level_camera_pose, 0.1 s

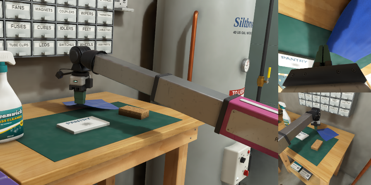R -221 308 1225, 0 100 0, 21 0 98, 1. Camera 1221, 1 21 98, 100 -6 0
R445577556500600500521500598001

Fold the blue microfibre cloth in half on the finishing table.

R447574546500600499513501599004
